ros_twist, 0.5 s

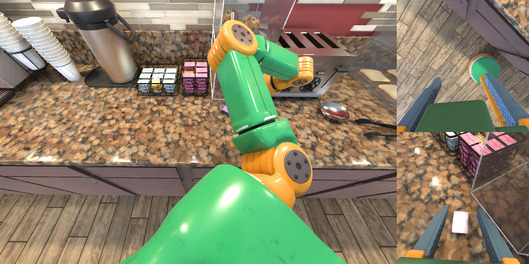R 304 -420 79, 69 10 -72, 14 -99 0, 52. L 346 252 181, 0 0 -100, 0 -100 0, 80. Camera 104 -50 431, 40 -39 -83, -70 -72 0

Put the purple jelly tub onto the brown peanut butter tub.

right_twist: {linear: {x: -0.005, y: 0.002, z: -0.093}, angular: {x: 0.00, y: 0.00, z: 0.00}}
right_gripper: {position: 0.052}
left_twist: {linear: {x: 0.000, y: 0.000, z: 0.000}, angular: {x: 0.00, y: 0.00, z: 0.00}}
left_gripper: {position: 0.080}
